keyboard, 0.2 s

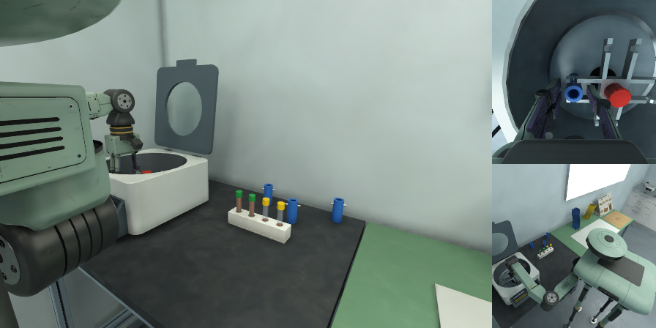R -374 272 735, 0 100 0, 55 0 84, 46. Base. Camera 385, 1 27 96, 100 -2 0

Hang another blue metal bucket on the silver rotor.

> r13 w1
